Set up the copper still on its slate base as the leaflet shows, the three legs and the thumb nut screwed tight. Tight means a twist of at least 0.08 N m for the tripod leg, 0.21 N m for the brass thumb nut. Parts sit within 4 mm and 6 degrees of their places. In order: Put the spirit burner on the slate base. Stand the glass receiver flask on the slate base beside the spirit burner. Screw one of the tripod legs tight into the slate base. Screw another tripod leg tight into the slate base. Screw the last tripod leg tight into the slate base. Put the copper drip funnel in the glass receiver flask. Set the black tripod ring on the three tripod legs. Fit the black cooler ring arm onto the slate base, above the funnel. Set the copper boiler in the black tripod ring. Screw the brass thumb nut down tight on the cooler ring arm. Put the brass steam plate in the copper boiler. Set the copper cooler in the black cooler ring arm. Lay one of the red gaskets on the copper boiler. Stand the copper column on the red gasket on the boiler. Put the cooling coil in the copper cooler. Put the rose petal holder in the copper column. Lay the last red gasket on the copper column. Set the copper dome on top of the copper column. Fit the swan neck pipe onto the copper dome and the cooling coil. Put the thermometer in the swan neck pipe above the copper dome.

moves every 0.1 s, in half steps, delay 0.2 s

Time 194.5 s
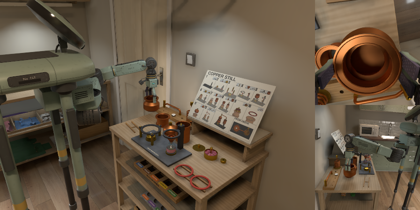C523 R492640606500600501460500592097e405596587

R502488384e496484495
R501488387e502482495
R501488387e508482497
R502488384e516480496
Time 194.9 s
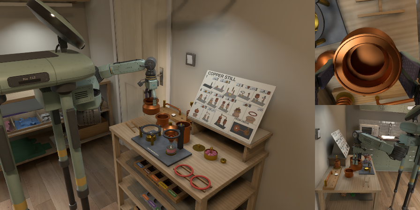C523 R492636582500600501460499592097e404592585

R501490389e522476496
R503496386e528476496
R502510397e532482499
R502526412e530492502
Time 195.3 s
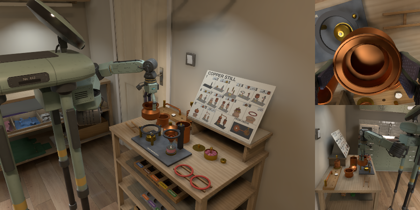C523 R492635556500600501460499592097e408587584

R502532448e520502503
R501530474e510508505
R500516496
R500504500
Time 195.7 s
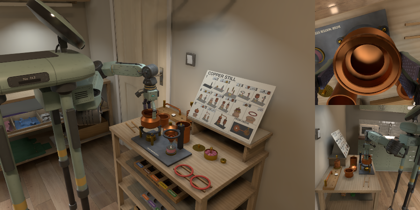C523 R493640543500600500460500592097e413587585

hold
hold
R502500499
R502504499
R502506499
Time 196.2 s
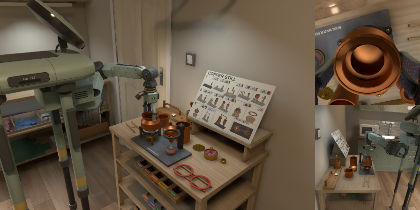C523 R493642543500600500460500592097e413587585

R500506500
R500508500
R500508500
R500508500
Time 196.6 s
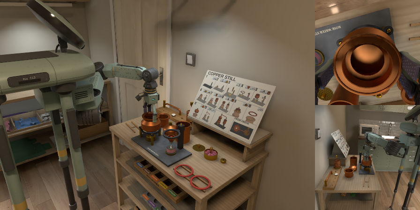C523 R493644543500600500460500592097e413588585

R499508498
R499508498
R500506500
hold
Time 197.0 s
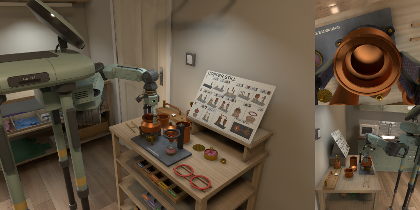C523 R493646543500600500460500592097e414589586

R500498500
R500496500
hold
hold
hold
